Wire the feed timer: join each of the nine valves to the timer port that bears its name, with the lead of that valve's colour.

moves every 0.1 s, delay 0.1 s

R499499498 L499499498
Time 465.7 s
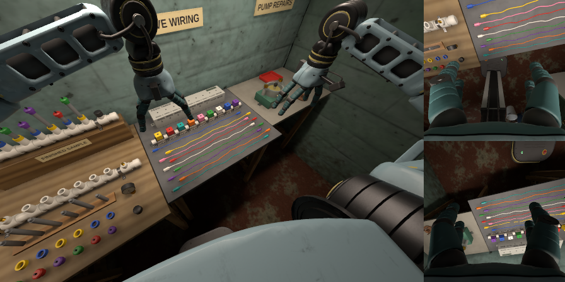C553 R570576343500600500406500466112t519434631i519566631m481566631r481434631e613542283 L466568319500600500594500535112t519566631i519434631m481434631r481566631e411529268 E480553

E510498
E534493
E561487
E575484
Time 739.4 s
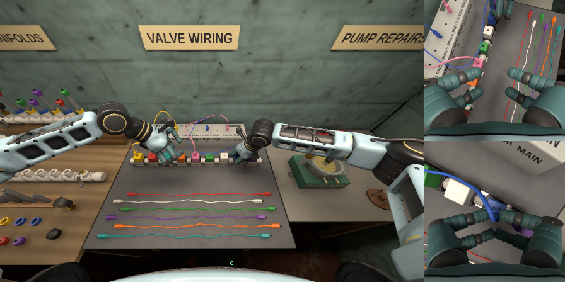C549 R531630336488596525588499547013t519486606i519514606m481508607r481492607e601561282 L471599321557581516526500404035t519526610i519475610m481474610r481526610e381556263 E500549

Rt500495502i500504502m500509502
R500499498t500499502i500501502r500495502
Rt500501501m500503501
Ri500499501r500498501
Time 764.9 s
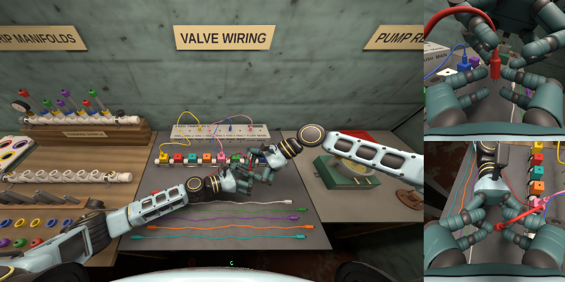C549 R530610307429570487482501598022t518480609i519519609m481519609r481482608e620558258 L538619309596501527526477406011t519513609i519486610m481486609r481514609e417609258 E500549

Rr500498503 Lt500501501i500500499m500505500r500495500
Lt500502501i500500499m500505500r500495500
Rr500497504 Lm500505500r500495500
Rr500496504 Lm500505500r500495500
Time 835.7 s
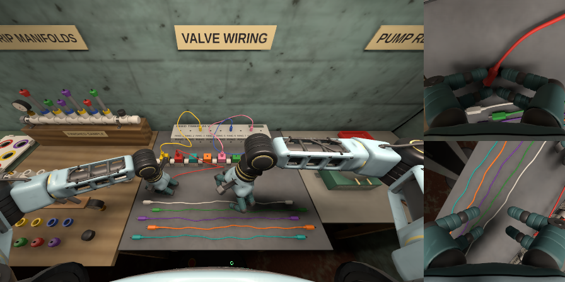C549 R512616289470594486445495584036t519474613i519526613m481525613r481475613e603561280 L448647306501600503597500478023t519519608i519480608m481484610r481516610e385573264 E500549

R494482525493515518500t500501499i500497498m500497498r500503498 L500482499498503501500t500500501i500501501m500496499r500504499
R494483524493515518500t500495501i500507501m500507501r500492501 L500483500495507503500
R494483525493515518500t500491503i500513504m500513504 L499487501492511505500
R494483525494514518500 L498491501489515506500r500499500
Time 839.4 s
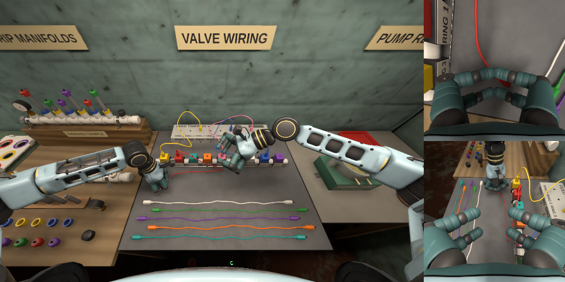C549 R505599314418557496494499600038t519473612i519527612m481527611r481473612e611566271 L447645313515599504526500403000t519506609i519493609m481493609r481506609e383570263 E500549

L512503494t500499499
L515501492
L518501491
L519500490m500501499r500499499
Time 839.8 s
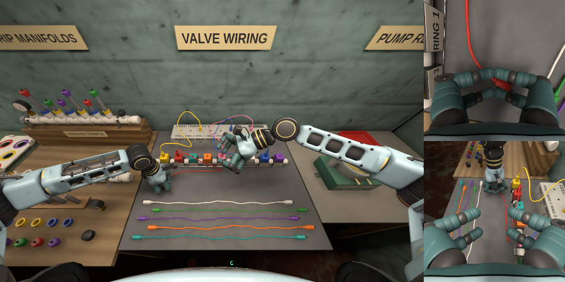C549 R505599314418557496494499600038t519473612i519527612m481527611r481473612e611566271 L451646312515599504526500403000t519506609i519493609m481493609r481506608e385572264 E500549

L519500490
L519500490
L516500491
L513500493
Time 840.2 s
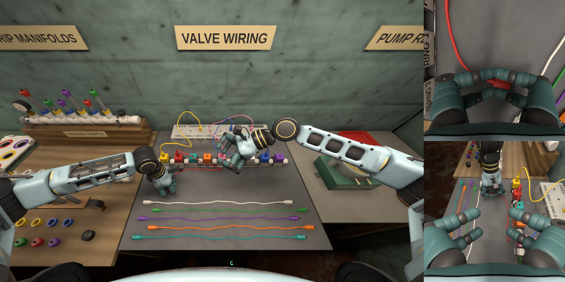C549 R505599314418557496494499600038t519473612i519527612m481527611r481473612e611566271 L457646309515599504526500403000t519506609i519493609m481493609r481506608e387574266 E500549

L508500496t500500499
hold
Li500501499
Li500501499
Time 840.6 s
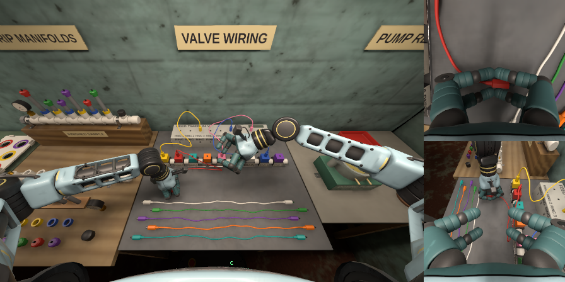C549 R505599314418557496494499600038t519473612i519527612m481527611r481473612e611566271 L459647307515599504526500403000t519507609i519493609m481493609r481506608e387575267 E500549

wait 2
L499495499i500500499m500501499r500500499
L498490499t500504500i500496500m500496500r500504500
L498483499500499501500t500509500i500491500m500491500r500509500
L498479499499497502500t500510501i500490501m500490501r500510501
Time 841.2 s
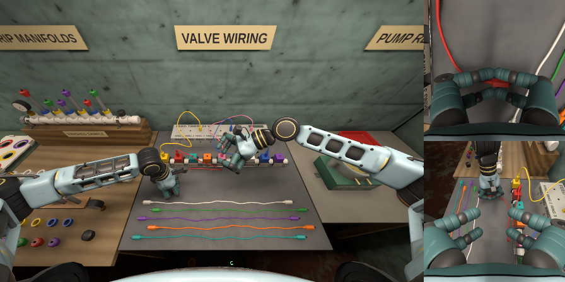C549 R505599314418557496494499600038t519473612i519527612m481527611r481473612e611566271 L459645307515599504526500403001t519508608i519491609m481492608r481508608e387574266 E500549

L499480498496492504500i500493501m500493501
L499485496494487507500i500497500e507496512
L500491495492484509500m500499500r500501500e511498516
L499495494492482510500t500499500
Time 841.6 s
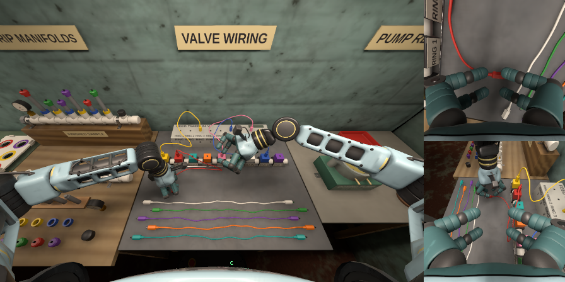C549 R505599314418557496494499600038t519473612i519527612m481527611r481473612e611566271 L458639307510600501535498406017t519517609i519483609m481483609r481517609e388572269 E500549

L499497494491481511500t500499500
L499498493491480511500
L500498493491480511500
L499497494491480511500
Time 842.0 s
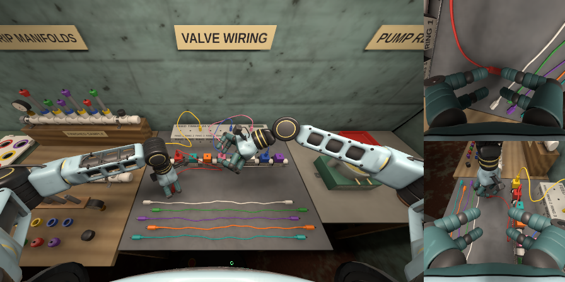C549 R505599314418557496494499600038t519473612i519527612m481527611r481473612e611566271 L458638305499600492555494417016t519516609i519484609m481483609r481517609e392573274 E500549

L499497494491480512500
L499498494491480512500
L499498494491480511500
L499498494491480511500
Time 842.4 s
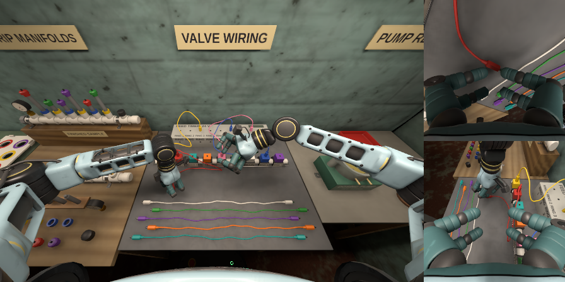C549 R505599314418557496494499600038t519473612i519527612m481527611r481473612e611566271 L457638303489598481573494432016t519516609i519483609m481483609r481517609e397574277 E500549

L499498493490480511500
L499498493491481511500
L499499494492484509500
L500499496494488507500
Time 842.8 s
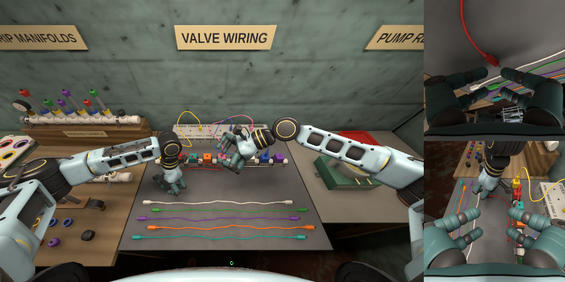C549 R505599314418557496494499600038t519473612i519527612m481527611r481473612e611566271 L457637301484593467586498450016t519516609i519483609m481483609r481517609e401576280 E500549

L499499497496492505500
L500499498
hold
hold
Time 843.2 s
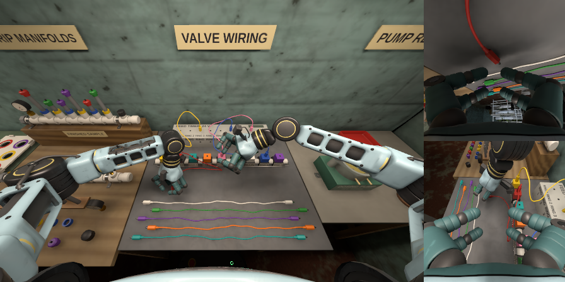C549 R505599314418557496494499600038t519473612i519527612m481527611r481473612e611566270 L457637300482591462591500458016t519516609i519483609m481483609r481517609e402577281 E500549

hold
L500500499501498500500
L500500500501494499500
L500500500501489499500
L501500500501485500500
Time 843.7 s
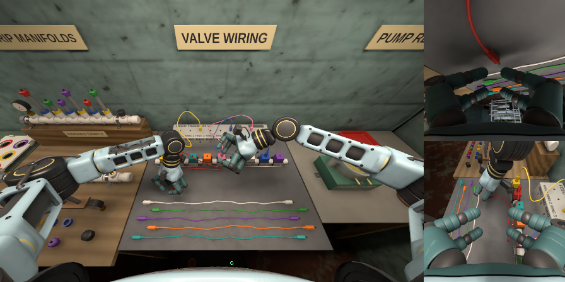C549 R505599314418557496494499600038t519473612i519527612m481527611r481473612e611566271 L457637300484591462592500461016t519516609i519483609m481483609r481517609e402577280 E500549

L501499500502482500500e494498496
L502500501502479500500
L502500501502478500500
L502500500502477499500
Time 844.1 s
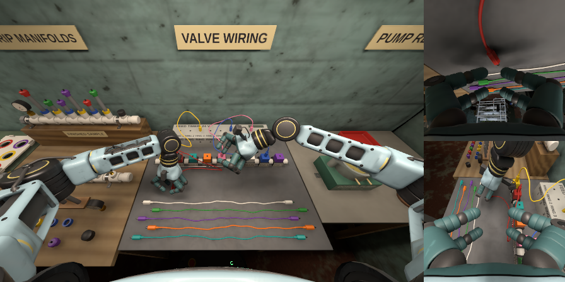C549 R505599314418557496494499600038t519473612i519527612m481527611r481473612e611566271 L457637300491592461598501481016t519516609i519483609m481483609r481517609e399577279 E500549

L502500500502477499500
L501499501502476499500
L501500501502476500500
L501500500502477500500
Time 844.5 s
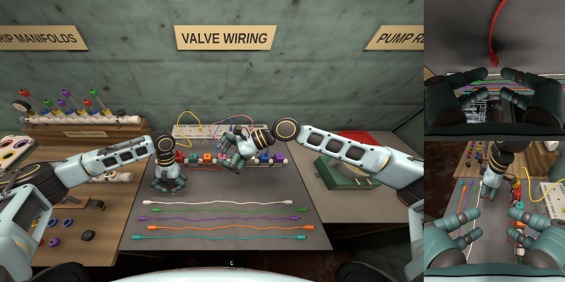C549 R505599314418557496494499600038t519473612i519527612m481527611r481473612e611566271 L458637301502592462600500507016t519516609i519483609m481483609r481517609e396577275 E500549

L502500500502478500500
L502500500502480500500
L502500500501484500500
L501499500501488500500
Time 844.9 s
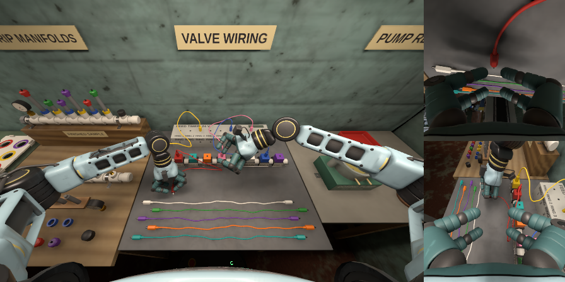C549 R505599314418557496494499600038t519473612i519527612m481527611r481473612e611566271 L459637301511593465595500530016t519516609i519483609m481483609r481517609e394577273 E500549

hold
hold
hold
hold
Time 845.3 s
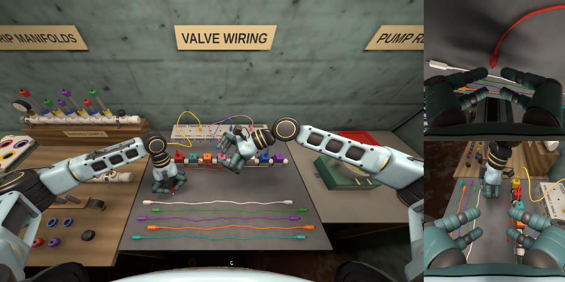C549 R505599314418557496494499600038t519473612i519527612m481527611r481473612e611566271 L459637302514593467592500538016t519516609i519483609m481483609r481517609e393577272 E500549

L500503502
L499507506
L499514507
L499519506
L499521503
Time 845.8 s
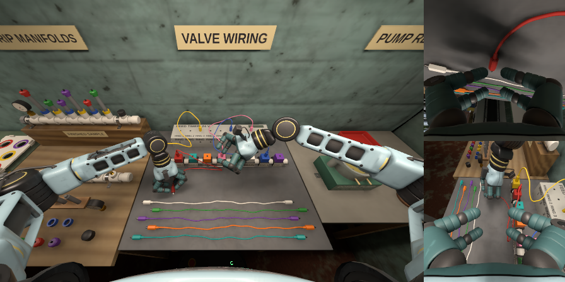C549 R505599314418557496494499600038t519473612i519527612m481527611r481473612e611566271 L459640303514593467592500538016t519516609i519483609m481483609r481517609e394578273 E500549

L499520501
L500516500
L500511500
hold
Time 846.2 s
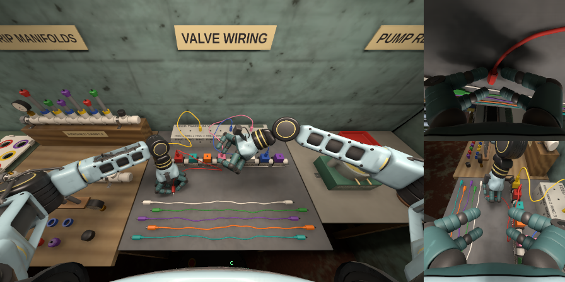C549 R505599314418557496494499600038t519473612i519527612m481527611r481473612e611566271 L459646304514593467593500538016t519516609i519484609m481483609r481517609e395580273 E500549

L499505499t500501501i500500501
hold
Li500500502
Lt500502502
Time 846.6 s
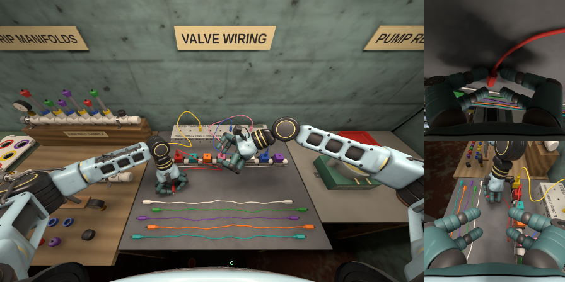C549 R505599314418557496494499600038t519473612i519527612m481527611r481473612e611566271 L459646305513594468593500538015t519515608i519484608m481483609r481517609e395580273 E500549

hold
Lt500497502i500504502m500505500r500495500
hold
Lt500496501m500505500r500495500
Lt500496501i500504501m500505500r500495500
